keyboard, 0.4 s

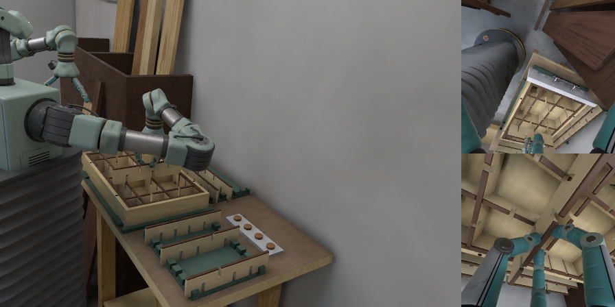R -224 589 1317, -5 99 9, -56 -10 83, 23, tips 0 -4 145, 24 15 146, -23 15 147. L -615 450 1577, 0 100 0, 0 0 100, 142, tips 0 109 127, 95 -55 129, -95 -55 129. Base. Camera 715, 4 37 93, 99 -11 0

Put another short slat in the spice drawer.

R> f3 x4
